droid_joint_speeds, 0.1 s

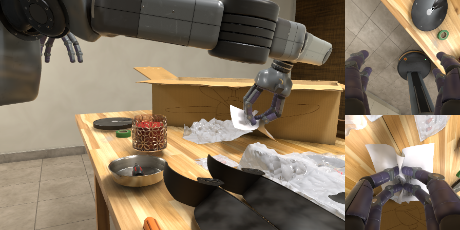R joints 29 78 -28 69 -77 88 56, 579 -557 111, 10 37 -92, -33 89 33, 0, tips 22 -11 174, 22 7 172, -22 10 174, -22 -8 173. L joints 145 56 -126 122 120 -87 145, 530 219 310, 0 0 -100, 0 -100 0, 151, tips 22 88 176, 22 -88 176, -22 -88 176, -22 88 176. Torso joints 541. Camera -379 -660 296, 91 38 -18, 39 -92 0

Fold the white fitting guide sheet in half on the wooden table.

[-0.31, 0.04, 0.09, -0.06, 0.55, -0.25, 0.31, 1.00, 0.000, 0.000, 0.000, 0.000, 0.000, 0.000, 0.000, 0.000, 0.000, 0.000, 0.000, 0.000, 0.00, 0.00, 0.00, 0.00, 0.00, 0.00, 0.00, 0.00, 0.000, 0.000, 0.000, 0.000, 0.000, 0.000, 0.000, 0.000, 0.000, 0.000, 0.000, 0.000, 0.000]
